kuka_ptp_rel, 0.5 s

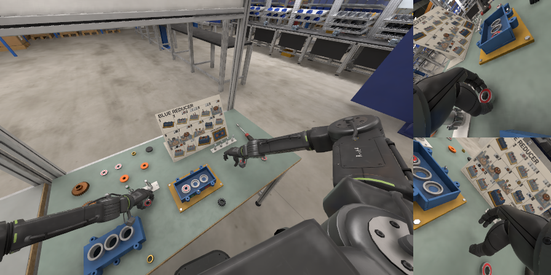R joints 82 63 -127 98 38 -16 52, 490 -301 934, -1 0 -100, 91 42 0, 48, tips 12 9 105, 20 69 105, 6 69 105, -9 34 55, -18 32 50. L joints 71 46 -123 98 20 -17 57, 449 153 879, 1 0 -100, -67 74 -1, 29, tips 13 -18 104, 20 -60 105, 5 -59 105, -8 -34 50, -18 -33 45. Torso joints 891. Base. Head -20 45. Camera 130 -28 1563, 66 -24 -71, -34 -94 0

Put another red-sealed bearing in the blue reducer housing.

R: PTP_REL {A1 -2.40, A2 0.82, A3 -0.50, A4 -10.17, A5 5.06, A6 5.06, A7 -0.43}
L: PTP_REL {A1 4.92, A2 1.59, A3 -2.33, A4 4.37, A5 3.25, A6 -1.42, A7 -1.21}
L: GRIP(14.1)
L: SET_ring({ring_x 0.1, ring_y -0.4, ring_z -1.3})
L: SET_little({little_x -0.2, little_y -1.1, little_z -0.6})
